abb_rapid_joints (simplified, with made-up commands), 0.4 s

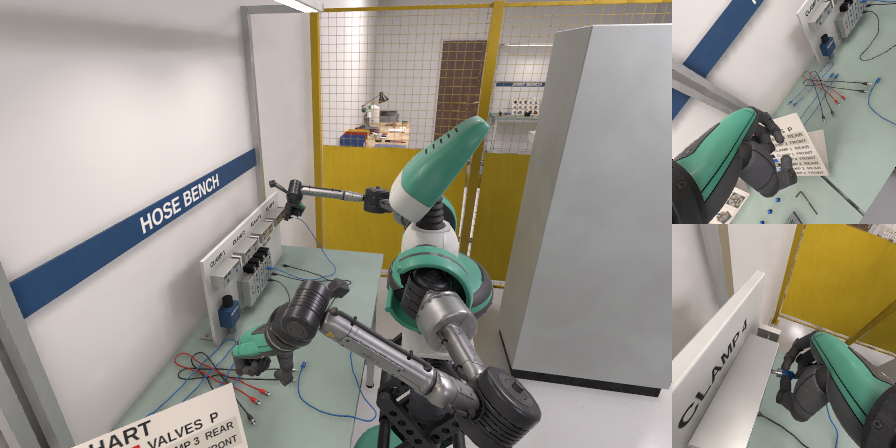R joints 79 57 -69 66 41 -86 108, 605 -544 225, 35 0 -94, -8 -100 -3, 0, tips 14 36 105, 20 56 108, 6 46 63, -10 43 55, -22 42 51. L joints 103 115 -68 111 114 -88 -23, 290 482 380, 0 0 -100, -91 42 0, 10, tips 17 -29 107, 18 -65 108, 6 -44 74, -10 -40 66, -21 -39 60. Torso joints 335. Base. Camera 77 950 886, 18 -90 -40, -98 -20 -1
T_ROB_R: MoveAbsJ [79.4,57.1,-69.3,66.1,40.8,-85.6,108.5], v10, fine, tool0;
T_ROB_R: g_MoveTo 0.4;
T_ROB_R: Set_thumb [13.9,35.6,105.3];
T_ROB_R: Set_index [19.9,56.3,107.7];
T_ROB_R: Set_middle [6.1,45.6,62.7];
T_ROB_R: Set_ring [-10.3,43.0,55.5];
T_ROB_R: Set_little [-22.5,41.6,50.8];
T_ROB_L: MoveAbsJ [103.4,114.6,-67.9,110.7,113.9,-87.8,-23.2], v10, fine, tool0;
T_ROB_L: g_MoveTo 9.9;
T_ROB_L: Set_thumb [17.4,-29.3,106.7];
T_ROB_L: Set_index [17.6,-64.9,107.9];
T_ROB_L: Set_middle [6.3,-43.6,74.3];
T_ROB_L: Set_ring [-9.8,-40.3,66.0];
T_ROB_L: Set_little [-21.3,-39.2,59.7];
Set_torso [335.1];
Set_base [0.0,0.0,0.0];

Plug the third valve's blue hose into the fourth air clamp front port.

T_ROB_R: MoveAbsJ [80.2,55.6,-69.1,64.1,40.4,-85.7,107.6], v20, fine, tool0;
T_ROB_R: g_MoveTo 0.0;
T_ROB_R: Set_thumb [16.2,44.7,100.2];
T_ROB_R: Set_index [20.9,46.4,101.7];
T_ROB_R: Set_middle [6.2,45.6,62.8];
T_ROB_R: Set_ring [-9.9,43.6,55.6];
T_ROB_R: Set_little [-22.1,41.5,51.1];
T_ROB_L: MoveAbsJ [103.4,114.5,-68.0,110.5,113.9,-87.7,-23.2], v10, fine, tool0;
T_ROB_L: g_MoveTo 9.7;
T_ROB_L: Set_thumb [17.3,-29.1,106.0];
T_ROB_L: Set_index [17.1,-64.7,108.0];
T_ROB_L: Set_middle [6.2,-43.6,74.7];
T_ROB_L: Set_ring [-10.7,-40.2,66.2];
T_ROB_L: Set_little [-20.9,-39.8,59.4];
Set_base [-0.1,0.0,0.0];
